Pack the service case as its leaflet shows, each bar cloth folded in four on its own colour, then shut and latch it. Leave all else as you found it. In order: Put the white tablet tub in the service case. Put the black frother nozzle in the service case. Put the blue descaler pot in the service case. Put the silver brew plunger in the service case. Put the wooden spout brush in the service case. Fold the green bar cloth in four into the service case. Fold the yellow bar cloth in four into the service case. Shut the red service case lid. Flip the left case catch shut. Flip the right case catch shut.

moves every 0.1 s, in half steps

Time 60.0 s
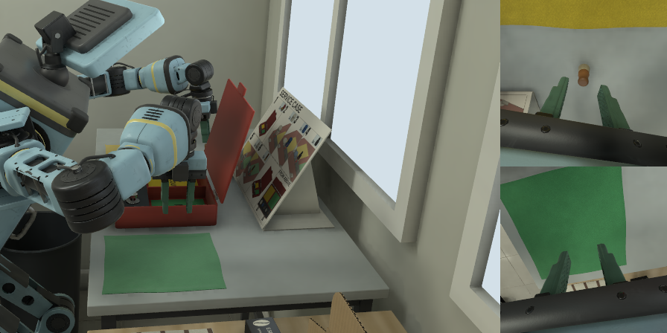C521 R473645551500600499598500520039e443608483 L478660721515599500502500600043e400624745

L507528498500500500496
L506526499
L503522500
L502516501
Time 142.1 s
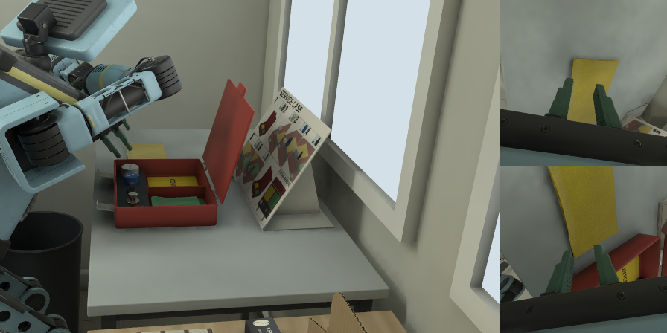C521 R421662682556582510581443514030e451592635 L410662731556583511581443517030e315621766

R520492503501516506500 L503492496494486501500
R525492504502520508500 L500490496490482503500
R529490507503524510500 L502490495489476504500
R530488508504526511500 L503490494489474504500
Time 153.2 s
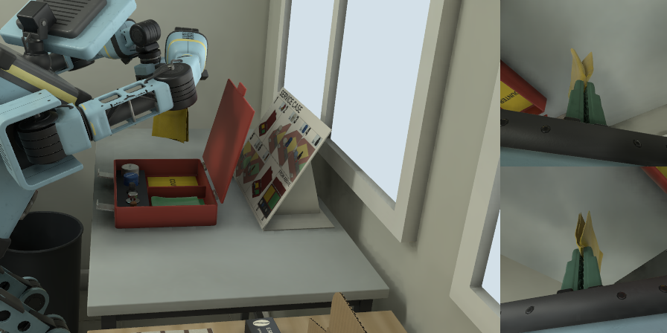C521 R458631708494598520446514417003e463593621 L441631719521598504553485584003e368605753

R515490498505522497500 L523490512503522498500
R513490499503522498500 L525490511503524496500
R513494499503522498500 L525492511504524495500
R513494499504522495500 L525496511504522495500
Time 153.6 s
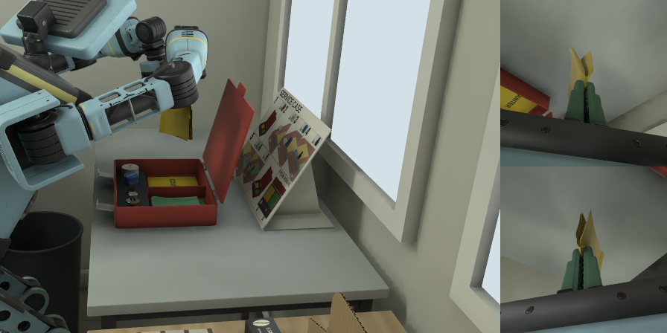C521 R462629708500597524434518427003e463592619 L446629721524597503566482573003e370605752

R515494498504524495500 L526496510504522495500
R515496498503524496500 L526496510503522496500
R513498499503522496500 L525496509503522496500
R512500500503520496500 L523496508503520496500
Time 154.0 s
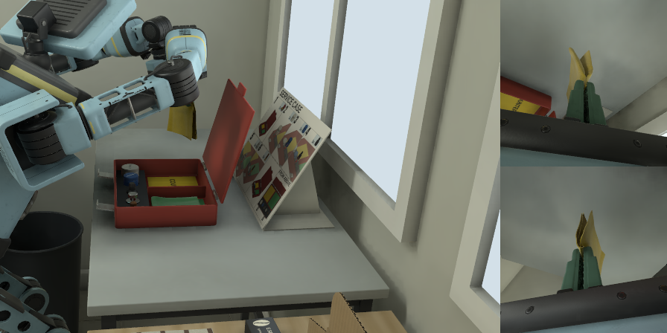C521 R465629708507596526423522440003e464590618 L452628724527596501577478561003e372605751

R510500501503516498500 L517498506503516496500
R507498501502512499500 L514500504503512498500
R504498500501508497500 L509500504502508499500
hold
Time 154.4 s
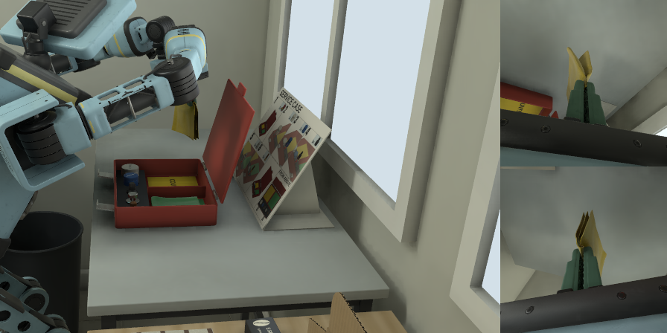C521 R466628708511596526418524448003e463589617 L455628725528596500582476553003e373605750

L501500502
hold
hold
hold
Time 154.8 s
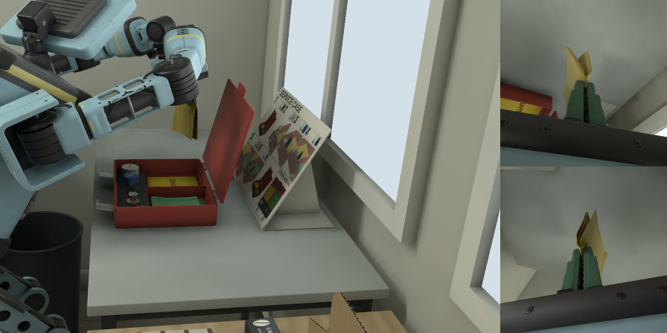C521 R466628708512596526418524448003e463589617 L455628725528596500582476553003e373605750

hold
hold
hold
hold
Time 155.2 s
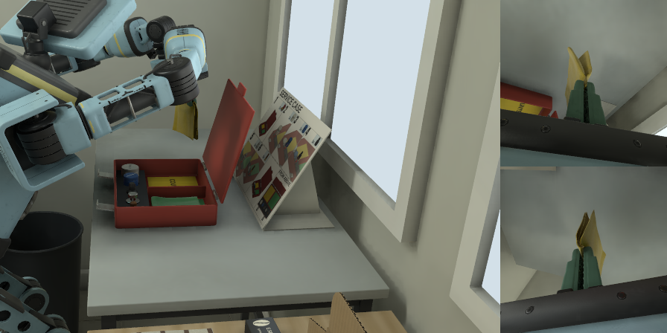C521 R466628708512596526418524448003e463589617 L455628725528596500582476553003e373605750

hold
hold
hold
hold
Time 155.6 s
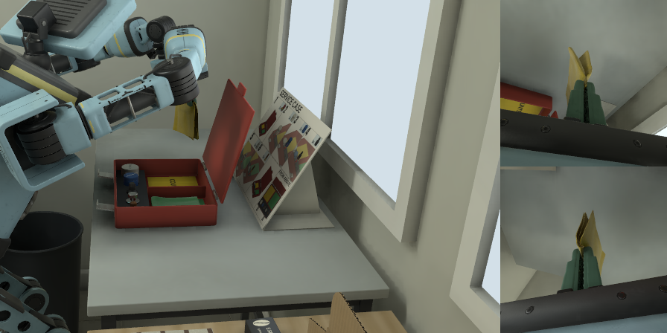C521 R466628708512596526418524448003e463589617 L455628725528596500582476553003e373605750

hold
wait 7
B495499493
B487498478
B477497461
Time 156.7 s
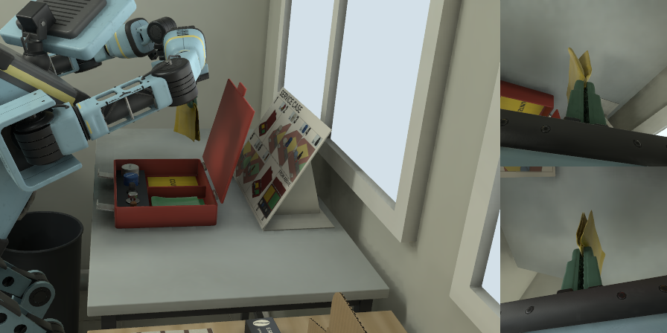C521 R467629703512596525417524450003e461589613 L457629721528596498583476551003e375605747

R497496495 L498496492502502499500 B468497447
L497496495 B462496439
B460496435
B461496436
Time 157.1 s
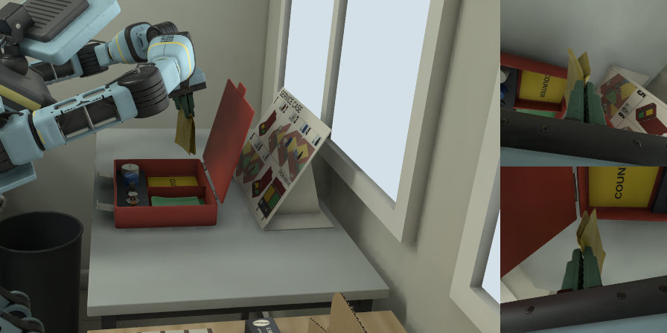C521 R467628670517596523409524466003e446589582 L460628689528596494591476534003e385605730

B466497443
B473498455
B483498471
B493499488
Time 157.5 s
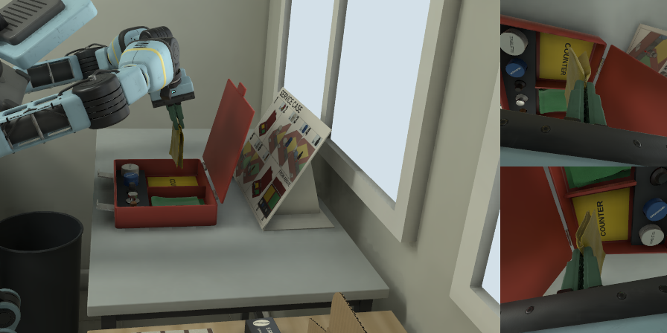C521 R463628645520596521405525479003e430589561 L458628665527596490595475521003e390605716

hold
hold
hold
hold
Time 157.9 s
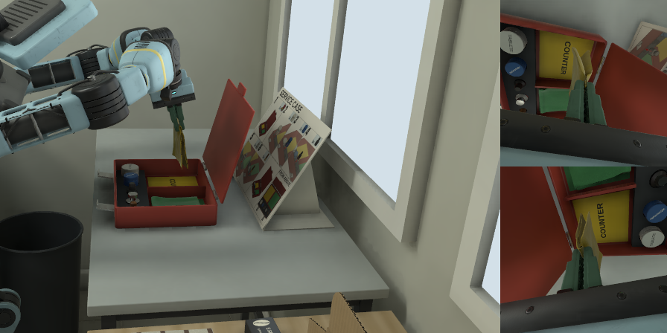C521 R464629645520596520405524479003e430589561 L459628665527596490595476521003e390605716

hold
hold
hold
hold
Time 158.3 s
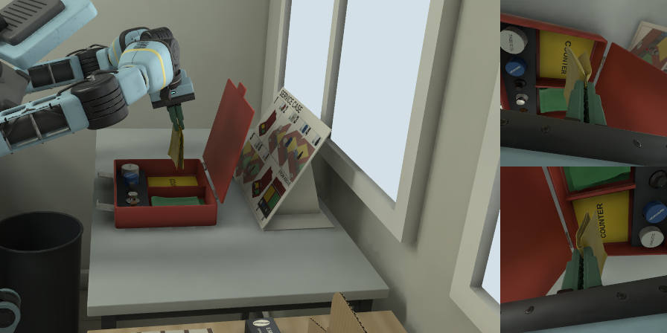C521 R464628645520596521405524479003e430589561 L459628665527596490595476521003e390605716

hold
hold
hold
hold
